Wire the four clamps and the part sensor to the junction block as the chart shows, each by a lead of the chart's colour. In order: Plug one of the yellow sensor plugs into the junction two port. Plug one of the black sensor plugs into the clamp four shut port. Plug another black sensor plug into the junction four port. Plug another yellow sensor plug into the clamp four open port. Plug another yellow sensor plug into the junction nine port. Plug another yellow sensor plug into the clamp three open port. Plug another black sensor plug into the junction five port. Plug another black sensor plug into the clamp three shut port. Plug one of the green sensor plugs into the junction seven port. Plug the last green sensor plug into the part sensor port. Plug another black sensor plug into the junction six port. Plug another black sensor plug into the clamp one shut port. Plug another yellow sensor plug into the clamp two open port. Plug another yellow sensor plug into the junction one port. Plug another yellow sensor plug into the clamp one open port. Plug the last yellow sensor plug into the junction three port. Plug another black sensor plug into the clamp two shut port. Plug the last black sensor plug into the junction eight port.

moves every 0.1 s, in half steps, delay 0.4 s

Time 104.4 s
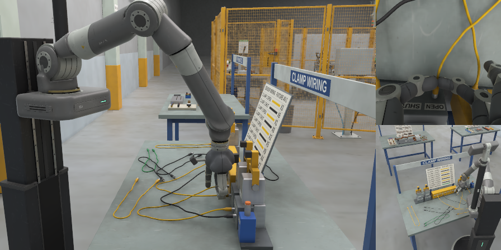C513 R527618537501600506493495600000t500487659i530596675m500508661r470597675e469473514

Rm500504501
Rt500499500
Rr500502498
R500498500
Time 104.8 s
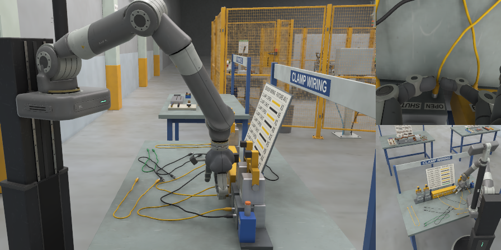C513 R527618537501600506493495600010t500482658i530620661m500516660r470620661e469472514

R500496500
hold
R496496502
R487480506
R477464512
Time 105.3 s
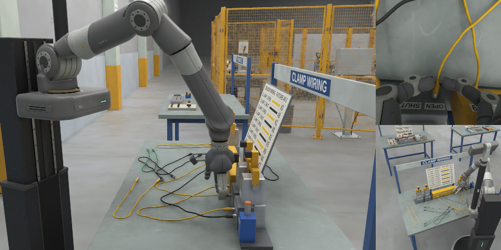C513 R527618537501600505493495600013t500481658i530624657m500517660r470624657e469472515

R471464524500504500500
R468474536500510500500t500497500m500503500
R461484556500522500500
R451490573501536502500
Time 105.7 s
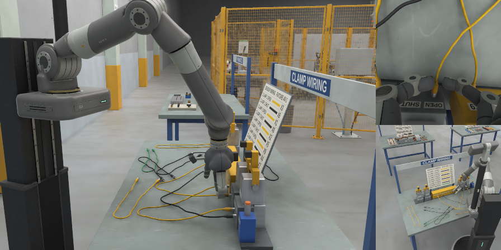C513 R526615538501600505493495600013t500481658i530624657m500517660r470625657e467467515

R445496585499548503500
R446500591499558503500
R447502593499564503500
R446502591500568504500
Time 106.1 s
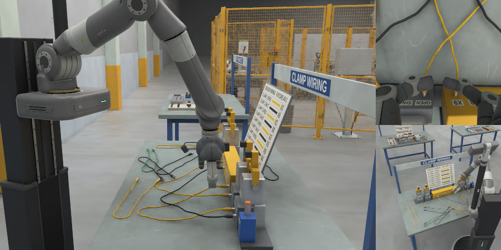C513 R518610548502600506506494600017t500479658i530624657m500519660r470625657e466458526

R445502589502570504500
R445504589501568502500
R446502591501564502500
R446500591501558502500
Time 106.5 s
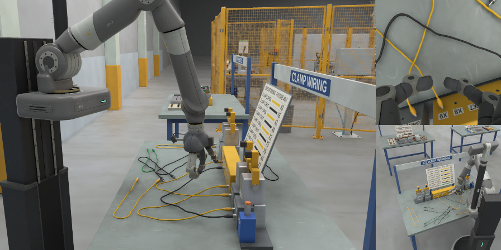C513 R507610568502600504550495587018t500478658i530625657m500520660r470625657e467452552

R449500583501548502500
R452502575501536502500
R462504562501520502500
R470508550500508500500
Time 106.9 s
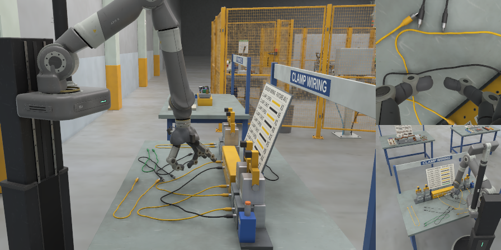C513 R495610587503600504586495550018t500478658i530625657m500520660r470625657e463450577

R477514538
R480518530
R490510517
hold
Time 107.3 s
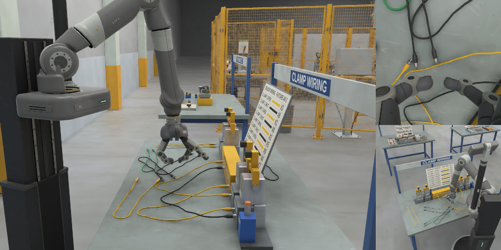C513 R486611602503600504596496529018t500478658i530625657m500520660r470625657e457450591

R499500498
hold
R498504501
R496522506500498500500
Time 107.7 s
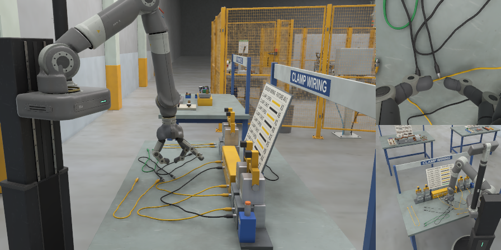C513 R483614608503600503596496528018t500478658i530625657m500520660r470625657e456452596

R496542511500496500500
R496554511500496500500
R497558508500496500500
R497546503
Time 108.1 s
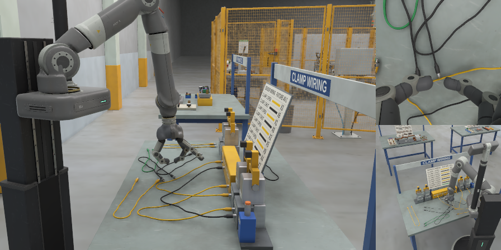C513 R483615608503600504596496529018t500478658i530625657m500520660r470625657e457454597

R498530501
R500514500
hold
R499500498
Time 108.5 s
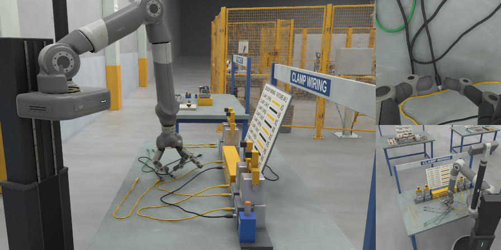C513 R482627610502600503595497531018t500478658i530625657m500520660r470625657e461464601

Rt500505500m500495500
Rt500506500
Rt500506500m500495500
Rt500504500m500495500
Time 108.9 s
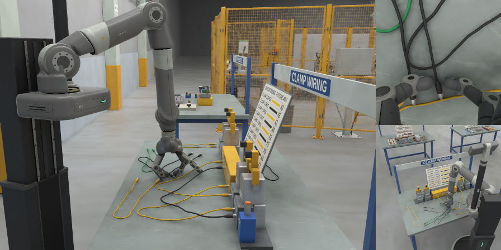C513 R482629610503600503595496532018t500478658i530625657m500520660r470625657e462466602

Rt500504500m500495500
Rm500495500
Rt500499499m500499499
Rt500502498i500498502m500496498r500498502
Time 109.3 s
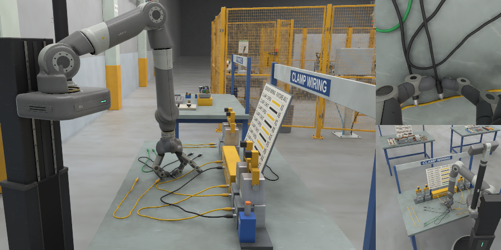C513 R482629610503600503595496531008t500484658i530625657m500515660r470625657e462466602

Rt500503498i500493506m500494497r500493506
Rr500493506
Rt500503499i500492506r500492506
Rt500504498i500492506m500495497r500492506
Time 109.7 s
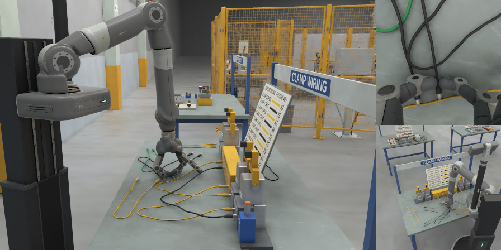C513 R482629610503600503595496531003t500485658i530625657m500511660r470625657e462466602

Ri500492506r500492506
R502484499i500492505m500494497r500492505
R504462498i500492505r500492505
R507450497502496499500i500492505r500492505
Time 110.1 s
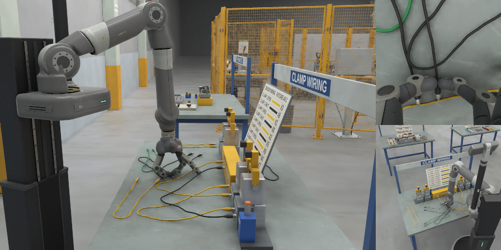C513 R482629610503600503595496531000t500486658i530616664m500509660r470616664e462466602

R515448494502490499500i500492505m500494497r500492505
R531450486504472498500t500504498m500493496r500493504
R548452479506448499500t500505498r500496502
R556462473507436501500
